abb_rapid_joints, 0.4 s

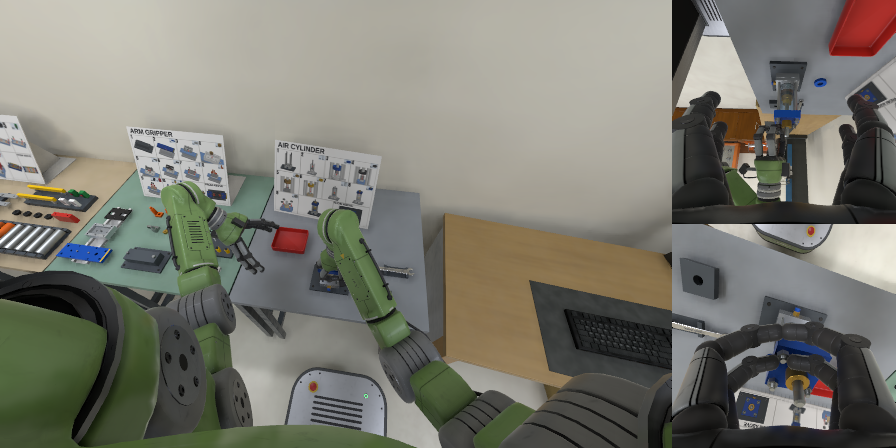R joints -36 0 34 80 118 151 46, 418 54 150, 0 1 -100, -31 95 1, 0, tips 18 -7 130, 18 5 130, -18 10 131, -18 -13 131. L joints 34 -10 72 37 143 165 -96, 449 281 202, 0 -65 -76, 100 0 0, 126, tips 18 74 147, 18 -74 147, -18 -74 147, -18 74 147. Torso joints 830. Base. Camera 104 13 847, 58 8 -81, 14 -99 0
T_ROB_R: MoveAbsJ [-36.4,0.2,33.7,80.4,118.0,150.7,46.1], vmax, fine, tool0;
T_ROB_R: g_MoveTo 0.0;
T_ROB_R: Set_thumb [18.1,-6.7,130.0];
T_ROB_R: Set_index [18.4,4.7,129.9];
T_ROB_R: Set_middle [-18.4,10.4,130.8];
T_ROB_R: Set_ring [-18.4,-13.2,130.7];
T_ROB_L: MoveAbsJ [33.5,-10.5,72.1,37.3,142.6,164.6,-96.0], vmax, fine, tool0;
T_ROB_L: g_MoveTo 126.1;
T_ROB_L: Set_thumb [18.4,74.0,146.6];
T_ROB_L: Set_index [18.4,-74.1,146.5];
T_ROB_L: Set_middle [-18.4,-74.1,146.5];
T_ROB_L: Set_ring [-18.4,74.1,146.5];
Set_torso [830.3];
Set_base [0.0,0.0,0.0];

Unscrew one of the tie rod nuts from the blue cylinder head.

T_ROB_R: MoveAbsJ [-34.6,-3.0,41.3,74.0,121.1,146.9,7.3], vmax, fine, tool0;
T_ROB_R: Set_thumb [18.1,0.4,125.0];
T_ROB_R: Set_index [18.4,-6.4,123.0];
T_ROB_R: Set_middle [-18.4,-3.3,122.9];
T_ROB_R: Set_ring [-18.4,0.2,122.8];
T_ROB_L: MoveAbsJ [33.5,-10.2,71.9,37.3,142.7,164.5,-95.9], vmax, fine, tool0;
Set_base [0.0,-0.1,0.0];
